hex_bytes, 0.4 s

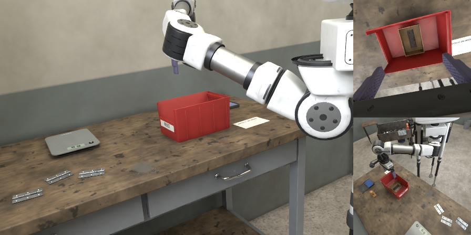R 34 170 1149, 0 100 0, 87 0 48, 110. Camera 413, -3 29 96, 100 9 0

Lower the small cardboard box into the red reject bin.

7FA8077A0800800800012
